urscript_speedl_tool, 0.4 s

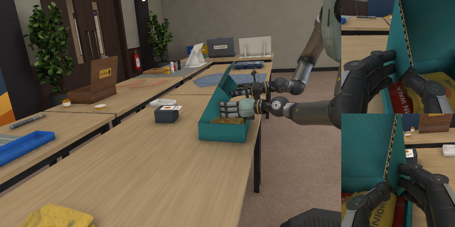R 296 322 1310, -97 11 21, 21 2 98, 0, tips 0 -10 145, 23 7 146, 0 6 147, -23 15 143. L 198 322 1064, -77 11 63, 63 -1 78, 0, tips 0 6 146, 23 -11 146, 0 -10 147, -23 -15 143. Base. Camera 480, -3 30 96, 100 9 0

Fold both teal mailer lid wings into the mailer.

speedl(in_tool([-0.035, -0.002, -0.017, -0.11, -0.01, 0.01]), a=5) # right
rq_move(254) # right
set_thumb([0.000, 0.000, 0.000]) # right
set_index([0.000, 0.000, 0.000]) # right
set_middle([0.000, 0.000, 0.000]) # right
set_ring([0.000, 0.000, 0.000]) # right
speedl(in_tool([-0.037, 0.001, -0.015, 0.00, 0.00, 0.00]), a=5) # left
rq_move(255) # left
set_thumb([0.000, 0.000, 0.000]) # left
set_index([0.000, 0.000, 0.000]) # left
set_middle([0.000, 0.000, 0.000]) # left
set_ring([0.000, 0.000, 0.000]) # left
set_base([0.000, 0.000, 0.000])
